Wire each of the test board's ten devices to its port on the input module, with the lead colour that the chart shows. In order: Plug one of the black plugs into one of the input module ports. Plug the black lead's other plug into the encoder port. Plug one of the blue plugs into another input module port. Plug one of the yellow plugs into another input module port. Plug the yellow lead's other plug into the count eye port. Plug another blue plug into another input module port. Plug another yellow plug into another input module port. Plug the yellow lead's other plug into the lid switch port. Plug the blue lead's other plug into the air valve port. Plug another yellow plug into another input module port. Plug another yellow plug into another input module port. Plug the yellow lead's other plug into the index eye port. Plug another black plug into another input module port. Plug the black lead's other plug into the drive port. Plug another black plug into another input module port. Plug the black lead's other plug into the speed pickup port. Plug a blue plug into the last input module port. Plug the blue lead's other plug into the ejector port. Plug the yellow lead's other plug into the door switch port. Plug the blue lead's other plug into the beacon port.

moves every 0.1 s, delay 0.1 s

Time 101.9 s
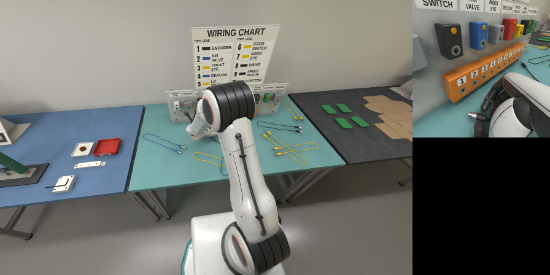C549 R498687429469585544583501556013t524543655i525591657m509562605r486557594l470555585e517554319 E492549

R500502500
R501499499
hold
hold
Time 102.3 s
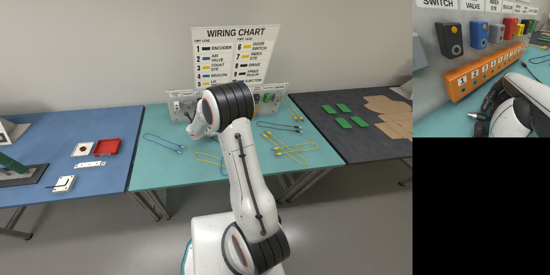C549 R498688429469585544583501556012t524543654i525590656m509562605r486557594l470555585e517554319 E492549

hold
hold
hold
hold
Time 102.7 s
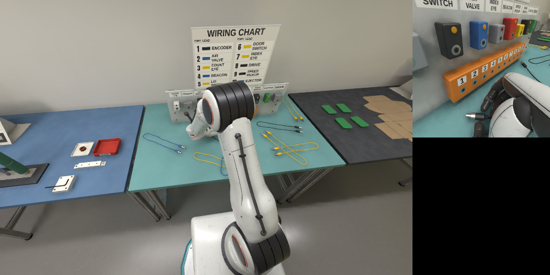C549 R498688429469585544583501556012t524543654i525590656m509562605r486557594l470555585e517554319 E492549

hold
hold
hold
hold
R500499500500498500500t500504500i500496500
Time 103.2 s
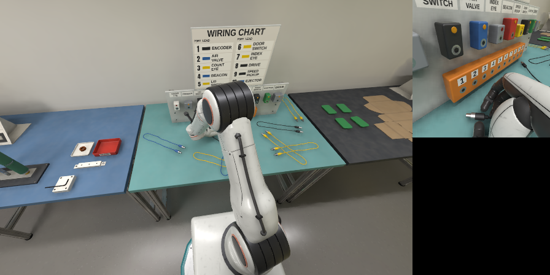C549 R498688429469585544583501556012t524543654i525590656m509562605r486557594l470555585e517554319 E492549

R500499500500495500500t500505500i500495500
R501499501500493499500
R501499500499495499500t500503500i501495500
R501499499499498500500i501495500
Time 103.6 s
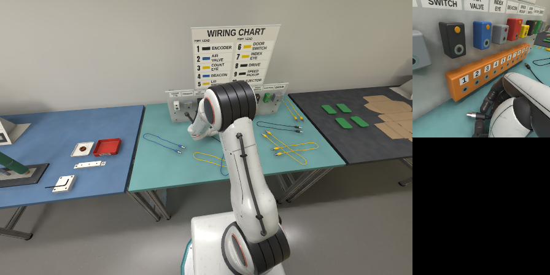C549 R498688429467585542579500562006t524547654i525586657m509562605r486557594l470555585e518554319 E492549

Rt500502500i501495500
Rt500503500i500495500
Rt500504500i500498500
Rt500501499i500498499
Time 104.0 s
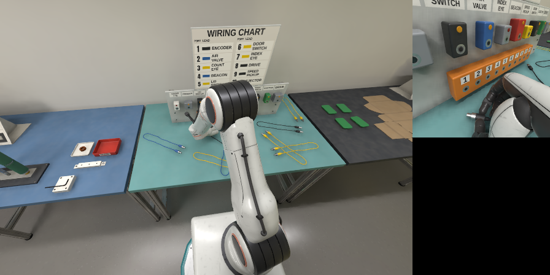C549 R498688429467585540578501563001t524549655i526581657m509562605r486557594l470555585e519553319 E492549

Rt501502498i501497497m500500497r500501497l500501497
R501500500t501504497i501494496m500499495r500500496l501500496
Rr500500496l501501496
Rt500505498m500500495r500500496l501501496
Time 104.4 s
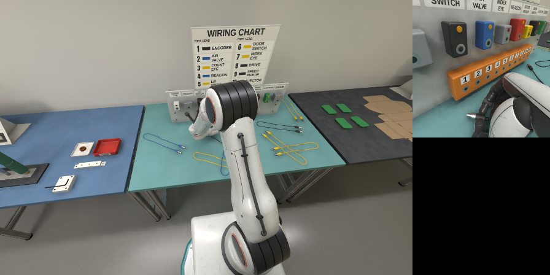C549 R498688429467585540578501563000t525550654i526580656m509562601r486557591l470556581e518554319 E492549

R500499499501502501500i501495498m500500495r500500496
R500500499501504501500r500501496l500501497
R500502498501505500500m500500496r500501496l500500497
R501502499501504500500m500500496r500501496l500501497
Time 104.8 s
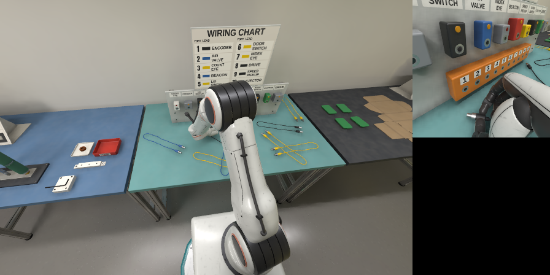C549 R498688429468585542580501560000t525550654i526580656m509561596r486558586l470557577e517554319 E492549

hold
R501501499m500501496r500501496l500501497
hold
R500500499
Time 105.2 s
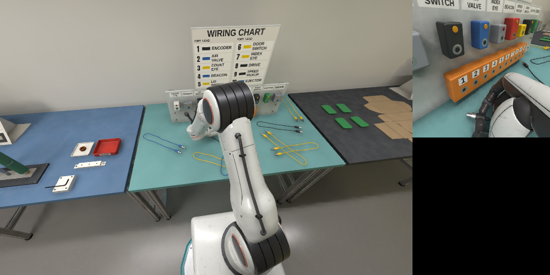C549 R498688430469584544582501558000t525550654i526580656m509562591r486559581l470558574e517554319 E492549

Rm500501499r499502499l500501499
hold
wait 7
R500496499
R500493499
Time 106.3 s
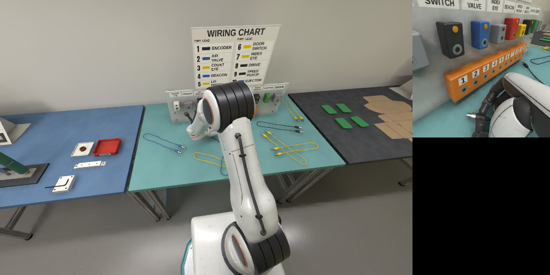C549 R498688429469584543582501558000t525550654i526580656m509564589r486560580l469559572e517554319 E492549

R500490500500503500500
R501490500500507500500
R500491499500509500500
R500493498500511500500
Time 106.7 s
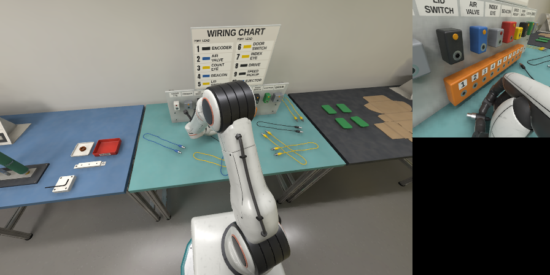C549 R498684429472584546585501552000t524550654i526580656m509564589r486560580l469559572e516553317 E492549

R500495498500512500500
R500496498500512500500
R500496498500512500500
R500495497500512500500
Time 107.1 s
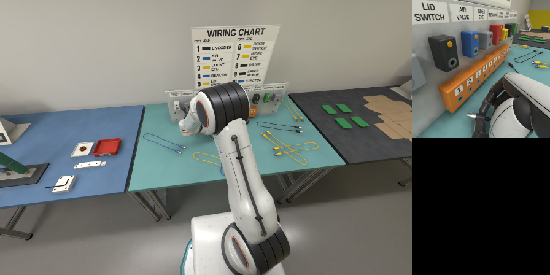C549 R498682429480584550593501536000t524550654i526580656m509564589r486560580l469559572e512555317 E492549

R501495498500513499500
R501495499500512499500
R500495499500512500500
R500495500500512500500
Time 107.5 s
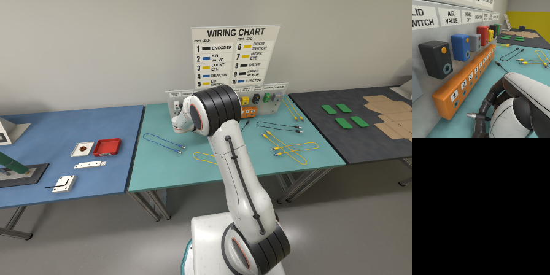C549 R499680429490584553598500517000t524550654i526580656m509564589r486560580l469559572e509557319 E492549

R499496503500509500500
R499496506500507500500
R500498507
R500499507
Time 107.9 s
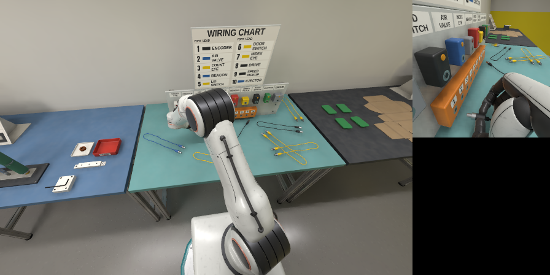C549 R499679430498584554600500504000t524550654i526580656m509564589r486560580l469559572e506561321 E492549

hold
R501499500
hold
hold
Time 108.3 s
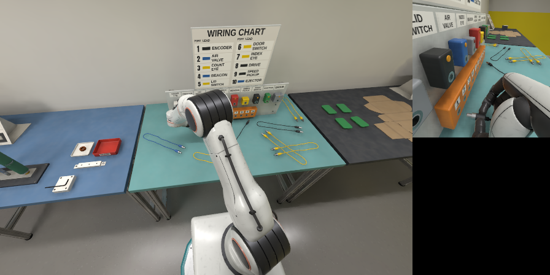C549 R499679432498584554600500504000t524550654i526580656m509564589r486560580l469559572e506562322 E492549

hold
R501499500
R502498502501501501500
R503498503
R502498504
R501498504
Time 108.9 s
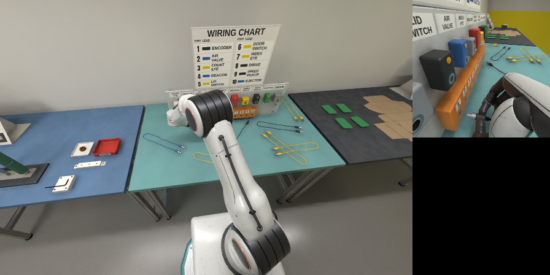C549 R499679433498584554600501503000t524550654i526580656m509564589r486560580l469559572e507562322 E492549

R501498504
R501498504
R501498504
R500498504
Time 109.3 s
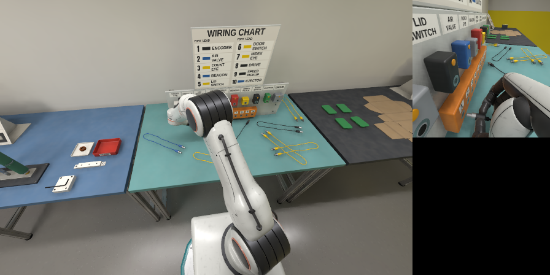C549 R499678435498584554600501503000t524550654i526580656m509564589r486560580l469559572e507563323 E492549

hold
R501499501
R501499501
hold
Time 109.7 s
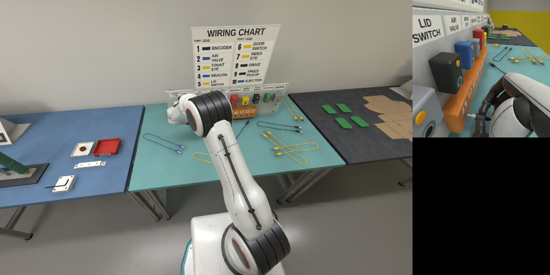C549 R499678436498584554600501503000t524550654i526580656m509564589r486560580l469559572e506564324 E492549

R501499500
R501499501
R501499502
R501499502
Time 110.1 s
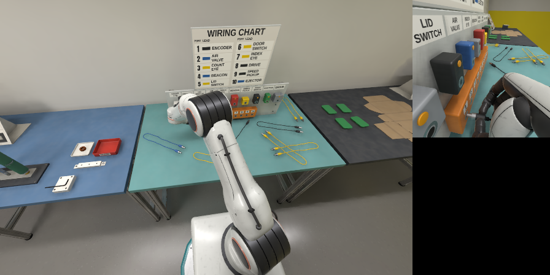C549 R499678437498584554600501503000t524550654i526580656m509564589r486560580l469559572e506564324 E492549

R501498502
R500498502
R500499502t502505498i501495498r500501499
R500500502
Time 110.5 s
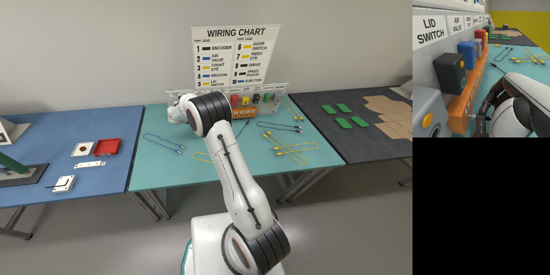C549 R499678438498584554600501503000t524550654i526580656m509564589r486560580l469559572e506565325 E492549

R501499499
hold
hold
hold
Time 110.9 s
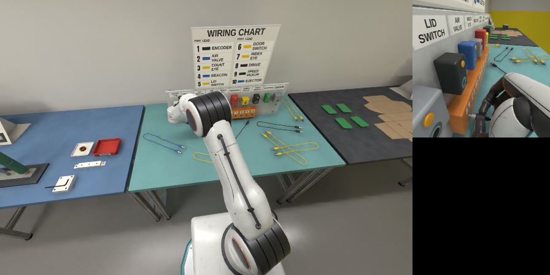C549 R499678438497584554600501503000t525550654i526580656m509564589r486561579l469559572e506565325 E492549

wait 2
Rt501507498
R501499500t502510496i501491496l500500501
R501499501t502511495i501490495
R501499501t502512495i502489495
R501499501l501500500
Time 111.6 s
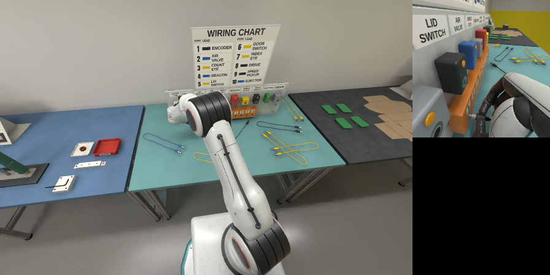C549 R498678438498584554600501503000t524550654i526579656m509564589r486561579l468559573e506565325 E492549

R501500502
hold
R501499502
R501499503
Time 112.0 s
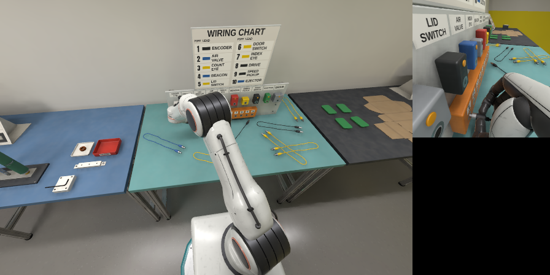C549 R498678439498584554600501503000t524551654i526579656m509564589r486561579l469560572e506565325 E492549

R501499503
R501499503
R501499504
R500499505
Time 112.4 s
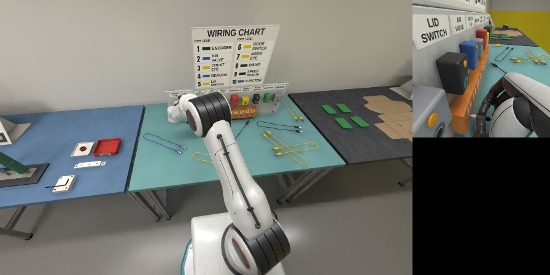C549 R498678439498584554600501503000t523551654i526579656m509564589r486561579l469560572e506565326 E492549

hold
R501499499
hold
hold
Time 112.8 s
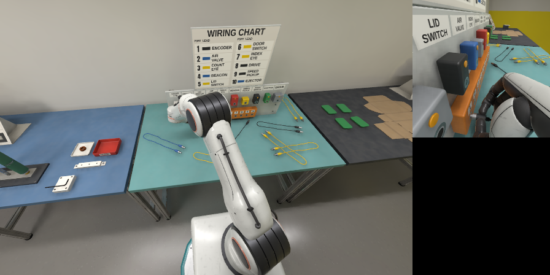C549 R498678439497584554600501503000t523551654i527579656m509564589r486561579l469560572e506565325 E492549

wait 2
Rt504512494
R501499501t505517492i502486493
R501499502t505518491i502485492
R501498503i503484492
R501498504
